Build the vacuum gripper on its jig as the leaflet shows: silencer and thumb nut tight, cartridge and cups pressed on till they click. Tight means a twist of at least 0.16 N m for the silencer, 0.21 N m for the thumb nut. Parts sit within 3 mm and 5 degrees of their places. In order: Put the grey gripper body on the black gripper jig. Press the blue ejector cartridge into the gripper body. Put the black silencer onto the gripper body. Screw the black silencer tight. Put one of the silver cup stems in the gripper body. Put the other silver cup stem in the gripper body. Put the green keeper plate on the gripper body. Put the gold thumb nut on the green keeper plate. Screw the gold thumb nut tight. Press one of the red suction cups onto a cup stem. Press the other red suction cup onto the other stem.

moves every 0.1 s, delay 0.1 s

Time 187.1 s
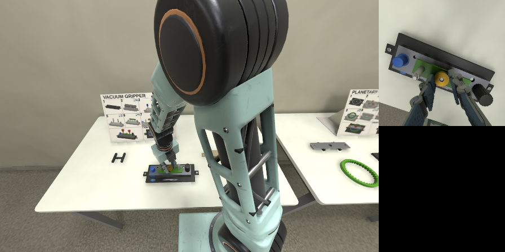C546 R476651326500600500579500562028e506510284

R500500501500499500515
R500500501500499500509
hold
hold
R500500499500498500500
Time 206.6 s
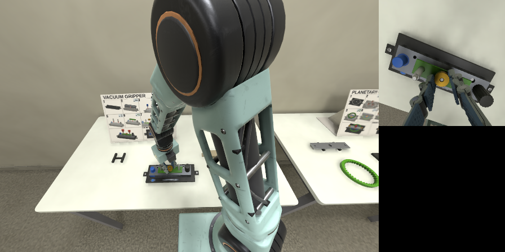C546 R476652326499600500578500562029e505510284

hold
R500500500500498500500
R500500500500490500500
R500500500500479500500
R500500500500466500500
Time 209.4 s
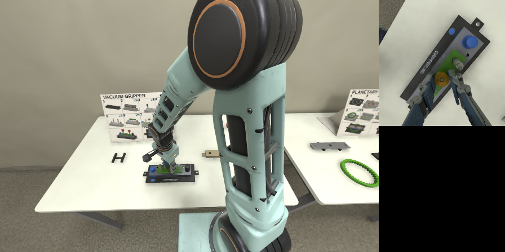C546 R476651326500600500422500562029e514510291

R500501500500527500500
R500501500500530500500
R500501500500528500500
R500501500500522500500
R500500500500514500500
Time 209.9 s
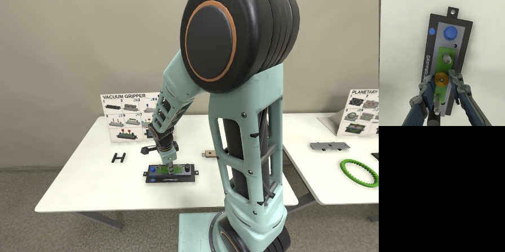C546 R476652326499600500460500592029e512510289

R500500500500494500500
hold
hold
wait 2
R500500500500500500490
hold
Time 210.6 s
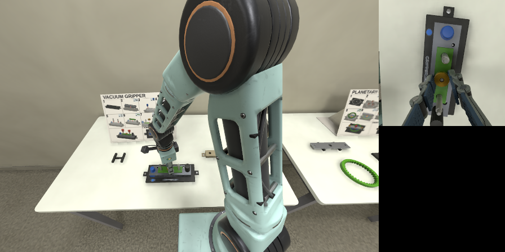C546 R476652326499600500462500592029e512510289

hold
hold
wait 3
R500500500500501500500
hold
R500500500500502500500
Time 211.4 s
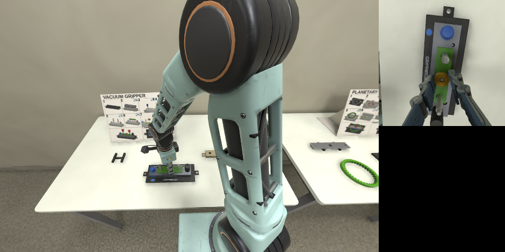C546 R476652326499600500462500593028e512510289

hold
R500500500500502500500
hold
R500500500500502500500
hold
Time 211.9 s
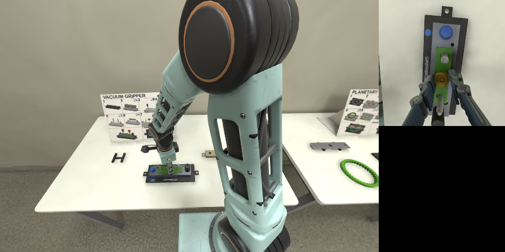C546 R476652326499600500464500593028e511510289

R500500500500502500500
hold
R500500500500502500500
hold
R500500500500502500500
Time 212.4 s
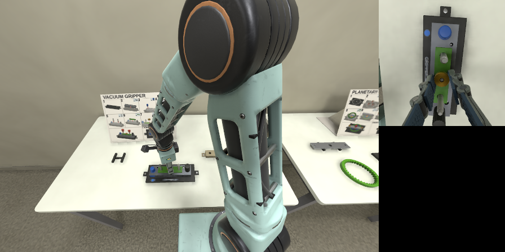C546 R476652326499600500467500594028e511510289

hold
R500500500500501500500
R500500500500502500500
hold
R500500500500502500500
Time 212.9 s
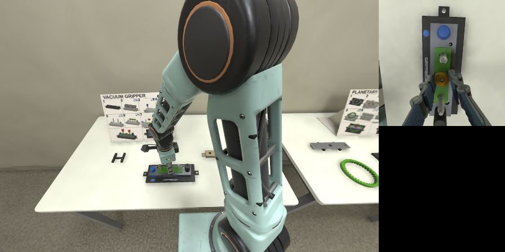C546 R476652326499600500470500595028e511510289

hold
hold
R500500500500502500500
hold
R499500500500502500500
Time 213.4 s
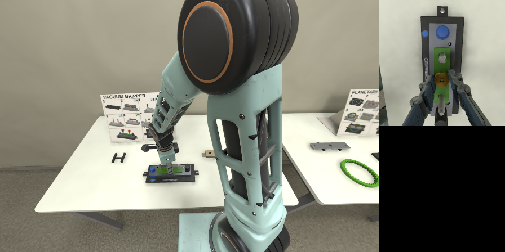C546 R476652326499600500471500596028e511510289

R500500500500503500500
R500500500500503500500
R500500500500503500500
R500500500500503500500
R500500500500503500500
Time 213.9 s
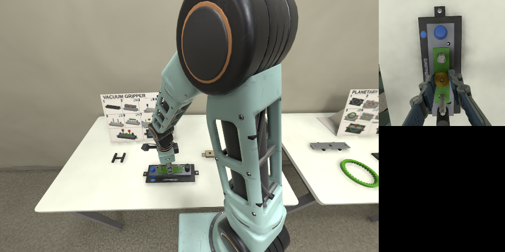C546 R476652326499600500476500597028e511510288

hold
R500500500500502500500
R500500500500503500500
R500500500500503500500
R500500500500503500500
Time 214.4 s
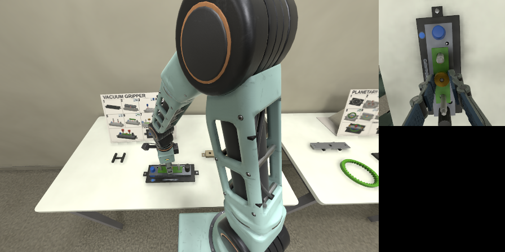C546 R476652326499600500480500598028e511510288

R500500500500503500500
R500500500500503500500
R500499500500503500500
hold
R500499500500502500500
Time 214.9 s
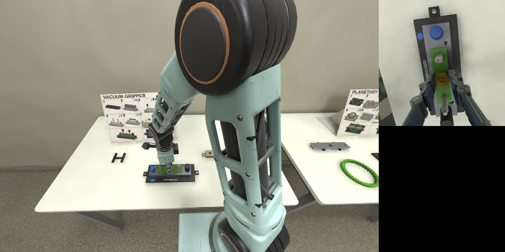C546 R476652326499600500485500599028e511510288

R500499500500503500500
R500499500500503500500
R500499500500503500500
R500500501500503500500
R500500501500502500500
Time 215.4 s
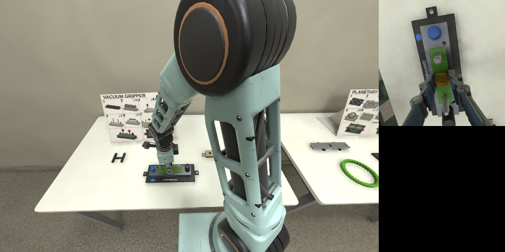C546 R476652326499600500489500599028e510510288

R500500501500502500500
R500499500500503500500
R500499500500503500500
R500499500500503500500
hold
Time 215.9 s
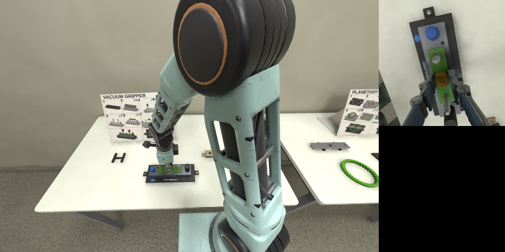C546 R476652326499600500493500600028e510510288

R500499500500502500500
R500499500500503500500
R500499500500503500500
R500499500500503500500
R500499500500503500500
